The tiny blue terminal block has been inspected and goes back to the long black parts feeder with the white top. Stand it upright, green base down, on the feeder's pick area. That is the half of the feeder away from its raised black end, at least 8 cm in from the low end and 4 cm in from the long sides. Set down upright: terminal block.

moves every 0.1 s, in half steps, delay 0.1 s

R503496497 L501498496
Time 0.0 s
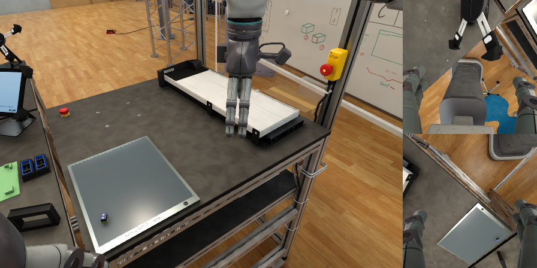C536 R518568362500600500481500402126t500425646i512574647m488574647e612518366 L474552255500600500519500598126t500575645i512426647m488426647e491525168

R491500494t500506500i500494500m500494500
R473508492500500504500t500512500i500489500m500489500
R451518487500500506500t500511500i500489500m500489500
R434524483499500508500t500509499i500490499m500490499
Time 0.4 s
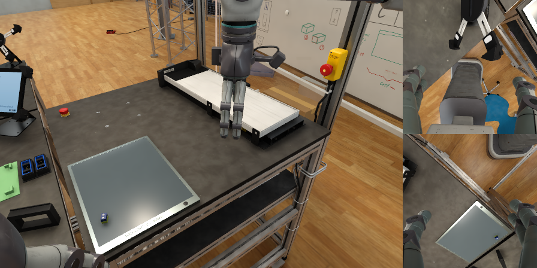C536 R514570361498600500481499402114t500434646i512565647m488565647e609518366 L474552255500600500519500598126t500575645i512426647m488426647e491525168

R418532479498500510500t500507500i500489500m500489500
R412536478497500512500t500506500i500489500m500489500
R410538478499502513500t500506500i500488500m500488500 L503496497
R408540477499502513500t500506500i500489500m500489500
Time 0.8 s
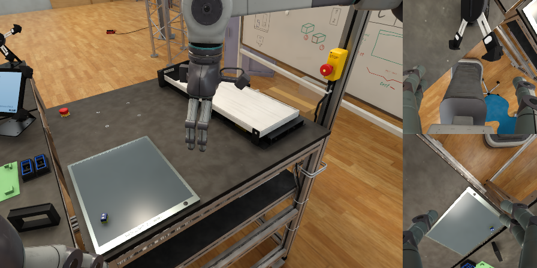C536 R496577357493600498481497402092t500443646i512552647m488552647e596514366 L474552255500600500519500598126t500575645i512426647m488426647e491525168

R410542478499500514500t500507500i500489500m500489500
R410544478497500514500t500508500i500488500m500488500
R412546478497500514500t500509500i500488500m500488500
R411548480499500514500t500509500i500495500m500495500
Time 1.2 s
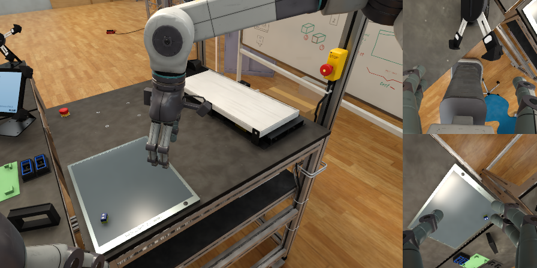C536 R476587352485599497481494402069t500452646i512538647m488538647e580512363 L474552255500600500519500598126t500575645i512426647m488426647e491524168

R413548481499500514500t500509500i500495500m500495500
R414550479499500514500t500510500
R417554481499502513500t500501500i500498500m500498500
R421556482499502513500t500507499i500492499m500492499
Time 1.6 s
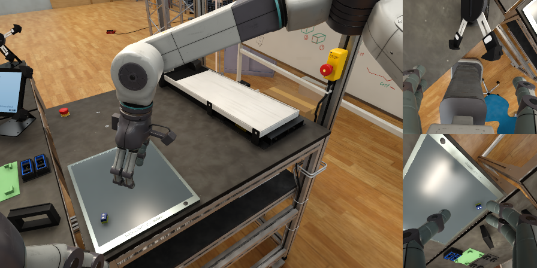C536 R457599348477597495482491402052t500463646i512532647m488532647e563514359 L474552255500600500519500598126t500575645i512426647m488426647e491524168

R426560482499500513500t500503500i500499500m500499500
R439558485499500513500t500505500
R455552489498500510500e457542494
R471540493499500508500i500501500m500501500e470538499
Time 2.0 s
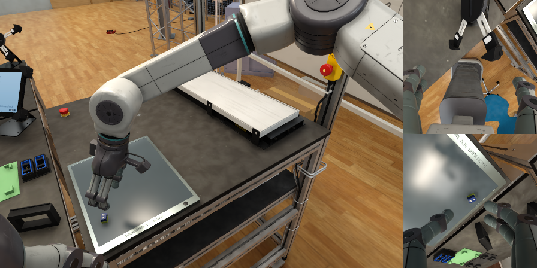C536 R442613344470595494482488402046t500467646i512530647m488530647e549521355 L474552255500600500519500598126t500575645i512426647m488426647e491524168

R484528496500500506500
R493514495
R501504496501500503500
hold
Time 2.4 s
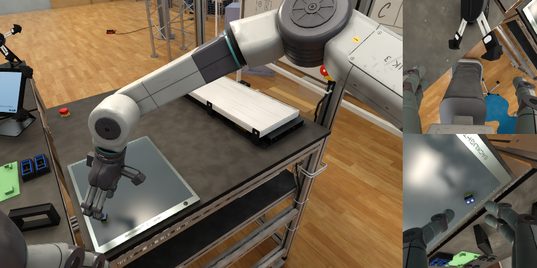C536 R438618343467594494482487402045t500468646i512530647m488530647e545526355 L474552256500600500519500598126t500575645i512426647m488426647e491524168

hold
hold
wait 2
R503492497
hold
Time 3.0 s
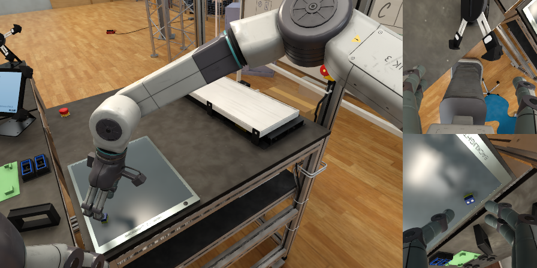C536 R438619343466594494482487402045t500468646i512530647m488530647e545526355 L474552255500600500519500598126t500575645i512426647m488426647e491524168

hold
hold
R497508497t500505500i500495500m500495500
R493522497
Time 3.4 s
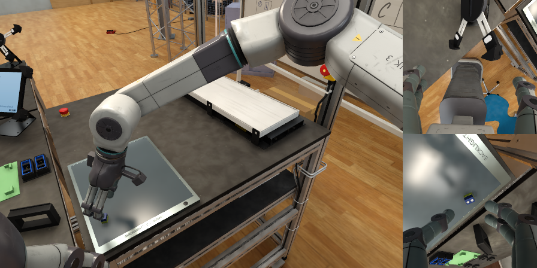C536 R439618343466594494482487402045t500468646i512530647m488530647e546526355 L474552255500600500519500598126t500575645i512426647m488426647e491524168

R491530496t500506500i500495500m500495500
R489532496t500506500i500495500m500495500
R491528496t500504499i500497499m500497499
R493522495t500502500i500498500m500498500
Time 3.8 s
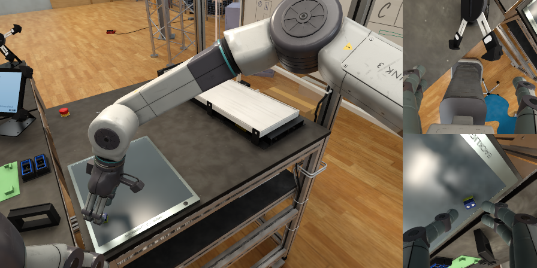C536 R436625343467594494482487402033t500475646i512524647m488524647e542529354 L474552255500600500519500598126t500575645i512426647m488426647e491524168

R497512497t500503499i500498499m500498499
R499504497t500506498i500495499m500495499
R500500496t500499500i500499500m500499500
Rt500498501
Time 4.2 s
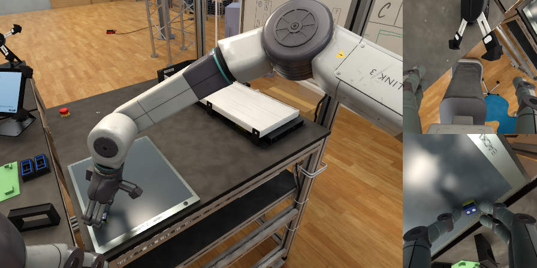C536 R435628343467594494482487402025t500479645i512521646m488521646e540532353 L474552255500600500519500598126t500575645i512426647m488426647e491524168

Ri500502501
Rt500502501i500498501m500498501
Rt500505500i500496500m500496500
Rt500505500i500495500m500495500
R503496499t500505500i500495500m500495500
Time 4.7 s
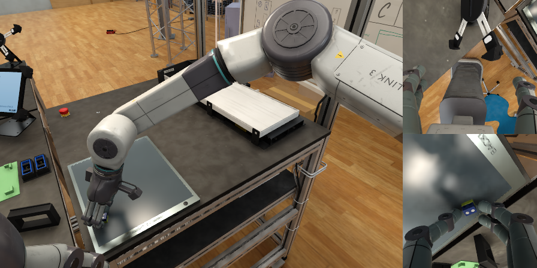C536 R435629343466594494482487402023t500480646i512520647m488519647e540532353 L474552255500600500519500598126t500575645i512426647m488426647e491524168

Rt500505500i500495500m500495500
Rt500505500i500495500m500495500
Rt500500499i500499500m500495500
Rt500500499m500495500
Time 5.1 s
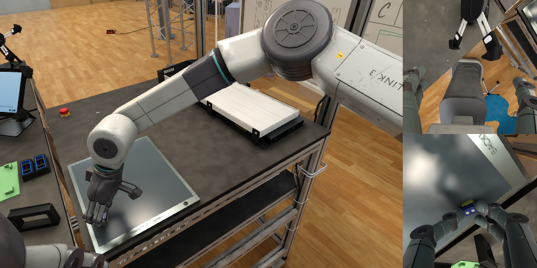C536 R435629343466594494482487402013t500485646i512516647m488514647e540532353 L474552255500600500519500598126t500575645i512426647m488426647e491524168

Rm500495500
Rm500495500
Rm500495500
Rt500504499i500495498m500498499
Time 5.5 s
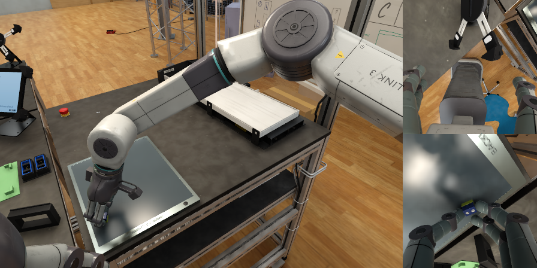C536 R435629343466594494482487402011t500484645i512516647m488508647e540532353 L474552255500600500519500598126t500575645i512426647m488426647e491524168

Rt500508497i500492497m500496497
Rt500511496i500490497m500495497
Rt500509496
Ri500489496
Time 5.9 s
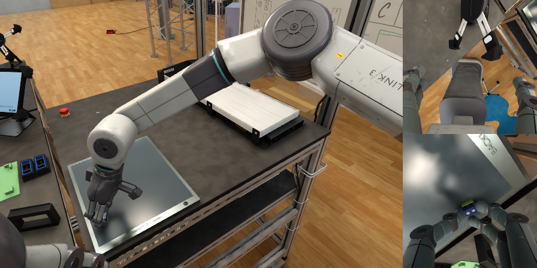C536 R435629343466594494482487402005t500487645i512516647m488502644e540532353 L474552255500600500519500598126t500575645i512426647m488426647e491524168

Rt500508497i500487495m500498499
R501488496
R503476497
R503462497
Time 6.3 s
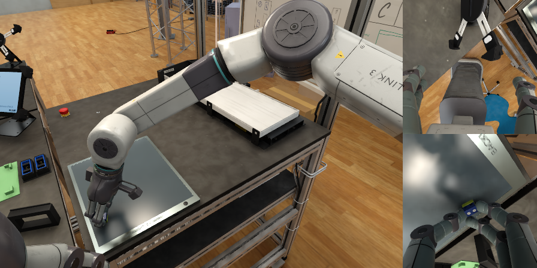C536 R435628343466594494482487402004t500487644i512516647m488500643e540532353 L474552256500600500519500598126t500575645i512426647m488426647e491524168

R503452499
R501452498
R503462499
R503478497
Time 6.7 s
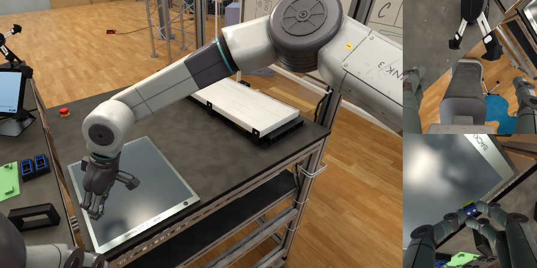C536 R435620343466594494482487402004t500487644i512516647m488500643e542528353 L474552255500600500519500598126t500575645i512426647m488426647e491524168

hold
hold
R510480508500506500500
R522466520500510500500
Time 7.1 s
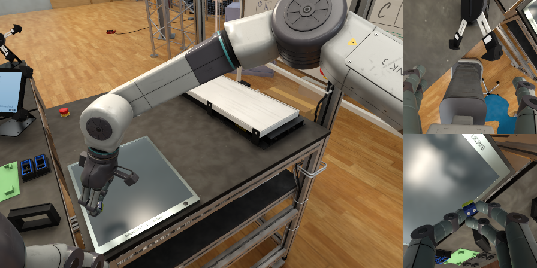C536 R435617343467594494482487402004t500487644i512516647m488500643e543526353 L474552255500600500519500598126t500575645i512426647m488426647e491524168

R538456534500514500500e538482517
R551456546500518500500e549484523
R563458559500522500500
R570460568500524500500
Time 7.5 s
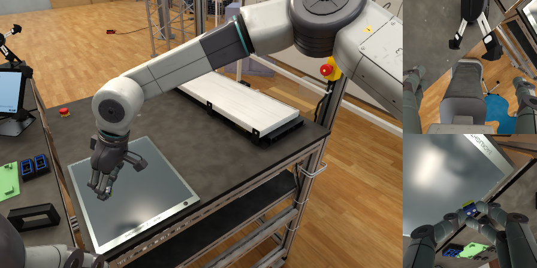C536 R442610350466594497473487405004t500487644i512516647m488500643e551522357 L474552255500600500519500598126t500575645i512426647m488426647e491524168

R575464572500526500500
R573470572501526498500
R573476572501524498500
R576478575501524498500
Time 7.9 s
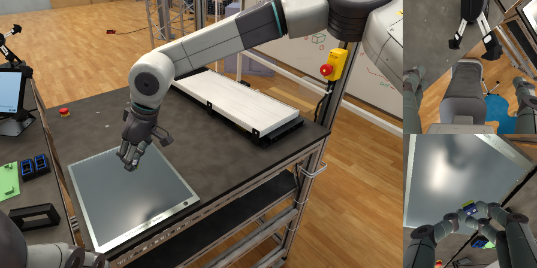C536 R456603366465594503456487411004t500487644i512516647m488500643e567518362 L474552256500600500519500598126t500575645i512426647m488426647e491525168

R578480576501526498500
R574482574500526500500e562512518
R578484576500526500500
R578486576501524498500
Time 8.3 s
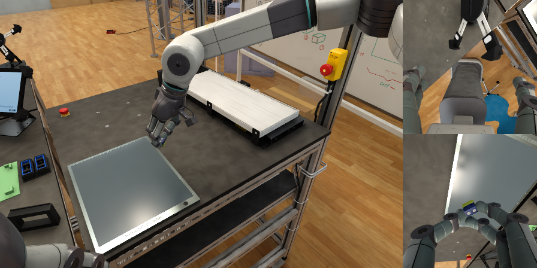C536 R472600383467594509440487421004t500487644i512516647m488500643e582518367 L474552255500600500519500598126t500575645i512426647m488426647e491525168

R576488575501524498500
R574490574501526498500
R575492577501526498500
R575494577501526498500
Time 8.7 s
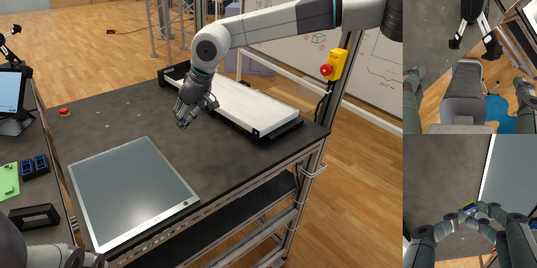C536 R487598401469594515426486434004t500487644i512516647m488500643e595521369 L474552256500600500519500598126t500575645i512426647m488426647e491525168

R578496576501526498500t500507498
R576498575503524499500
R575500577502524501500
R575502577500526500500
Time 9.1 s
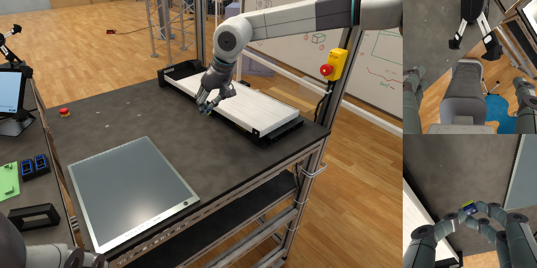C536 R503598418473594521415487448004t500487645i512516647m488500643e604522369 L474552256500600500519500598126t500575645i512426647m488426647e491525168

R575506577501526498500
R574508574501524498500
R572512573500524500500t500508497i500486495
R570516573502526501500
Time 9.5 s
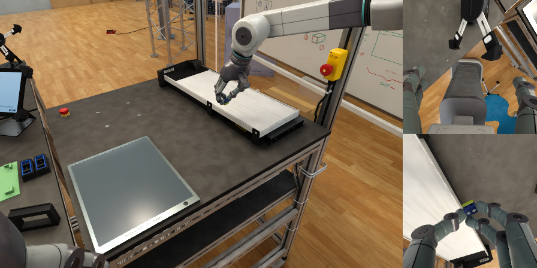C536 R518600436477594525407487465004t500487645i512516647m488500643e608524369 L474552255500600500519500598126t500575645i512426647m488426647e491525168

R567522571503524499500
R561526565501520498500
R550530554500514500500
R539532543
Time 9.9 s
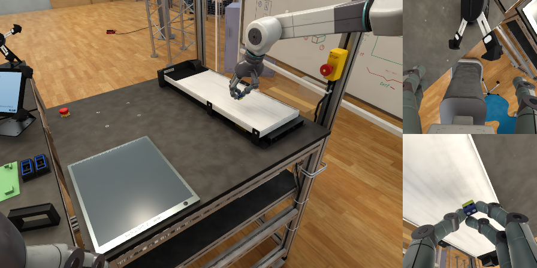C536 R532605452482594529403487481004t500487645i512516647m488500643e608528371 L474552255500600500519500598126t500575645i512426647m488426647e491525168

R528530532
R518528520
R509522510
R505516504
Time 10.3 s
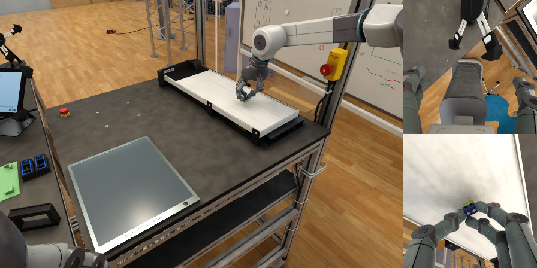C536 R538612460482594529402487484004t500487645i512516647m488500643e608534373 L474552256500600500519500598126t500575645i512426647m488426647e491525168

R502508501
hold
R501500496
hold
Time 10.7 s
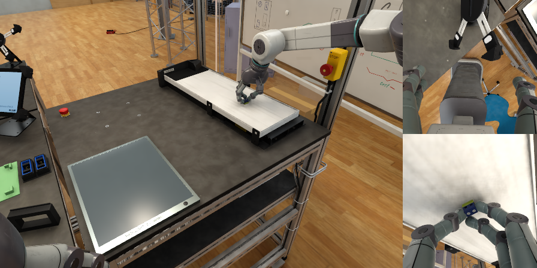C536 R538615461483594529402487484004t500487645i512516647m488500643e607536373 L474552255500600500519500598126t500575645i512426647m488426647e491525168

hold
Rt500506498i500490497
Rt500502499i500496499
Rt500499500i500501500m500501500
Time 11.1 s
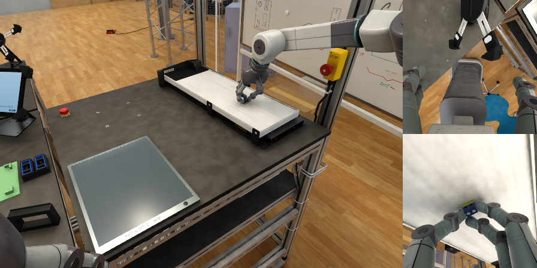C536 R538615461482594529402487484004t500487645i512516647m488500643e607537373 L474552255500600500519500598126t500575645i512426647m488426647e491525168

Rt500499500m500502500
Rt500499500i500502500m500503500
Rt500498500i500502500m500503500
Rt500494500i500505500m500508501
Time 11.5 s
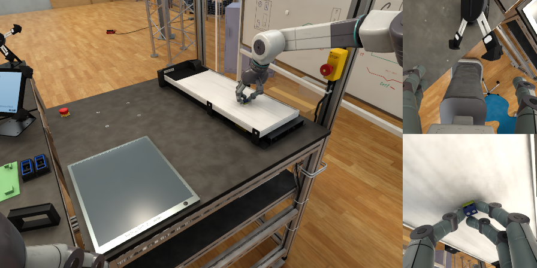C536 R538616461483594529402487484007t500485645i512517647m488501643e607537373 L474552255500600500519500598126t500575645i512426647m488426647e491525168

Rt500487500i500510499m500518503
Rt500486500m500518503
Rt500487501i500503500m500513502
Rt500490501i500499500m500507501
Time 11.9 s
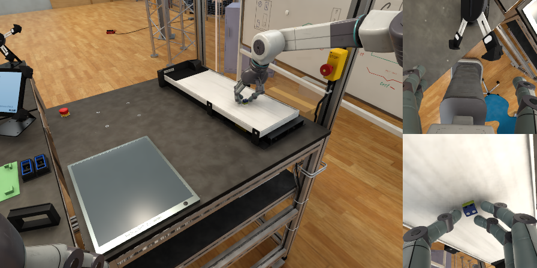C536 R537615461483594529402487484030t500475644i512526647m488519646e607537373 L474552255500600500519500598126t500575645i512426647m488426647e491525168

Ri500497500
Ri500498500
hold
Rt500497502m500501500
hold
Rt500498502
Rt500498501
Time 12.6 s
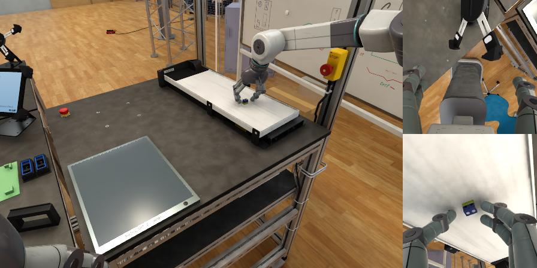C536 R538615461483594530402487484036t500471645i512524647m488524646e607536373 L474552255500600500519500598126t500575645i512426647m488426647e491525168

R505500498t500496501i500503500m500503500
R506490496
R505476493t500493501i500504500m500504500
R505452487t500491500i500508500m500508500
R509430482t500499499i500503500m500504500
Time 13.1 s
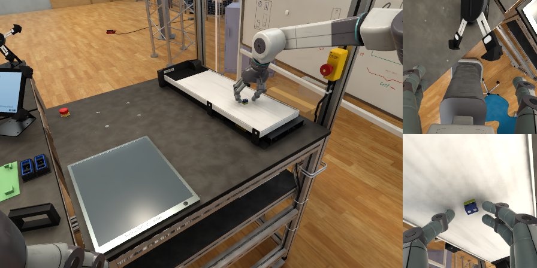C536 R538614461483594529402487484042t500467646i512527647m488526647e607535373 L474552256500600500519500598126t500575645i512426647m488426647e491525168

R512414475t500497499i500507500m500507500
R514412471t500499499i500504500e518460481
R514420471t500493500i500509500m500509500e518466481
R513430473t500489500i500513500m500513500e515470482
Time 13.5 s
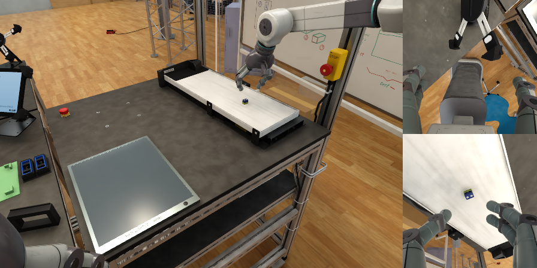C536 R540598457482594530402487484054t500463646i512534647m488534647e612525369 L474552255500600500519500598126t500575645i512426647m488426647e491525168

R509450476t500490500i500512500m500512500
R507468483
R504484489
R502492494
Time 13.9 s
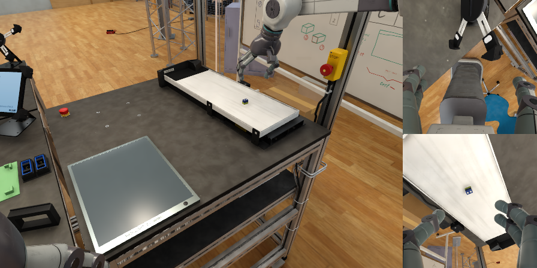C536 R542587452483594530402487484077t500452646i512546647m488546647e615519365 L474552255500600500519500598126t500575645i512426647m488426647e491525168

hold
hold
hold
hold
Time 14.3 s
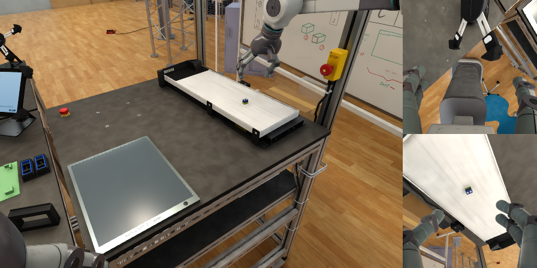C536 R542587452483594529402487484078t500452645i512547647m488547647e616519365 L474552256500600500519500598126t500575645i512426647m488426647e491525168

hold
hold
hold
hold
